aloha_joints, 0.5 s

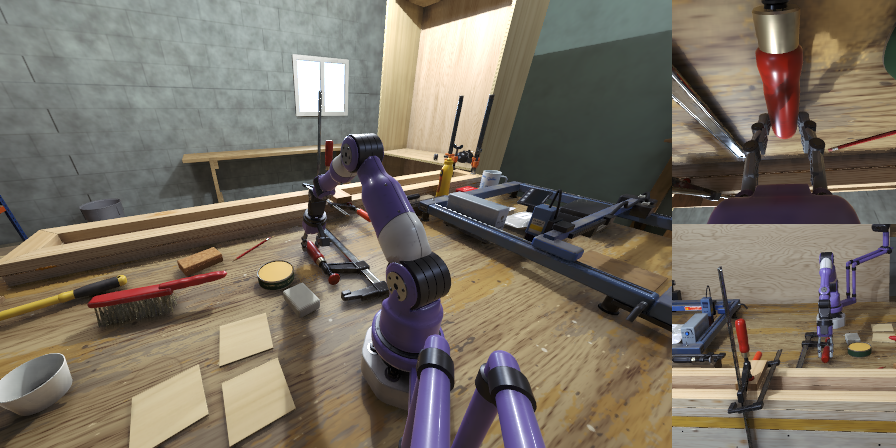R joints 46 40 89 -1 31 1, 315 -314 30, 25 -22 -94, 72 70 2, 33. Camera 28 312 439, 27 -86 -43, -95 -30 0
[0.794, 0.705, 1.561, -0.021, 0.537, 0.020, 0.40]

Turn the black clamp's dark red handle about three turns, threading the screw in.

[0.403, 0.955, 1.306, 0.796, 0.555, -0.262, 0.30]
